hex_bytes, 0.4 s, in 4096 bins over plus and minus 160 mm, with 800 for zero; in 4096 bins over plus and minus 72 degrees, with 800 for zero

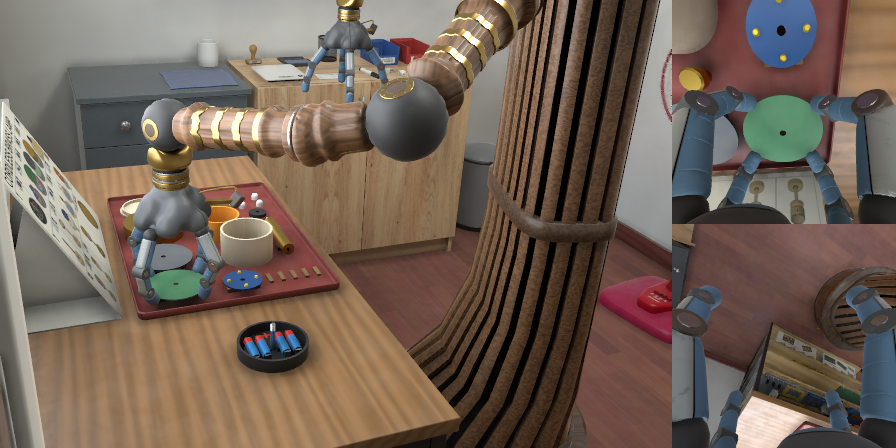R 48 521 2017, 0 100 0, 9 0 -100, 195, tips 0 -110 179, 109 0 179, 0 109 179, -109 0 179. L -253 651 1148, 0 100 0, 88 0 -47, 101, tips 0 58 179, 60 0 179, 0 -62 179, -60 0 179. Base. Camera 681, 2 42 91, 100 -4 0

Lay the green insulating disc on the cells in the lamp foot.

8008008008008008000008008008008008008008008008008008008007AF9366DB7FF7FE8228F5800800800800800800800800800800800800800800800
